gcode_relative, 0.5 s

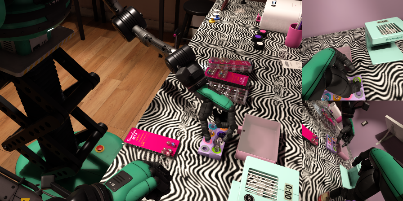R 558 -319 115, 48 32 -82, 24 85 47, 40, tips 15 9 125, 15 84 126, 6 43 74, -10 40 66, -22 40 60. L 636 -87 72, 16 -45 -88, -98 -18 -9, 17, tips 15 -24 124, 15 -69 125, 7 -44 74, -10 -40 66, -22 -39 59. Camera 658 -595 614, -28 70 -66, 93 37 0

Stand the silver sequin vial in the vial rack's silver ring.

T1 G91 G1 X0.0 Y0.0 Z0.0 A0.0 B0.0 C0.0 S39.3
T2 G91 G1 X-17.9 Y-3.1 Z5.1 A10.5 B-5.1 C-16.2 S17.1
